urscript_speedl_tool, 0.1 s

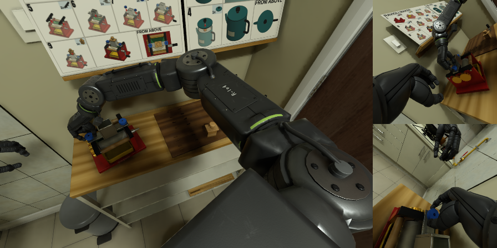R -345 466 334, 0 100 1, -97 0 -25, 12, tips 9 21 105, 17 54 106, 6 37 61, -8 34 55, -18 33 49. L -461 408 215, 16 89 42, -33 46 -83, 20, tips 12 -23 104, 18 -56 105, 3 -55 105, -10 -56 102, -23 -58 92. Base. Head -38 50. Camera 607, 0 76 65, 100 0 0

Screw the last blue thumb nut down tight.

speedl(in_tool([0.000, 0.000, 0.000, 0.00, 0.00, 0.00]), a=5) # right
rq_move(255) # right
set_thumb([0.013, 0.000, 0.001]) # right
set_index([0.000, 0.000, 0.000]) # right
set_middle([0.000, 0.000, 0.000]) # right
set_ring([0.000, 0.000, 0.000]) # right
set_little([0.000, 0.000, 0.000]) # right
speedl(in_tool([0.000, 0.000, 0.000, 0.00, 0.00, 0.00]), a=5) # left
rq_move(191) # left
set_thumb([0.000, 0.000, 0.000]) # left
set_index([0.000, 0.000, 0.000]) # left
set_middle([0.000, 0.000, 0.000]) # left
set_ring([0.000, 0.000, 0.000]) # left
set_little([0.000, 0.000, 0.000]) # left
set_base([0.000, 0.000, 0.00])
set_head([0.00, 0.00])
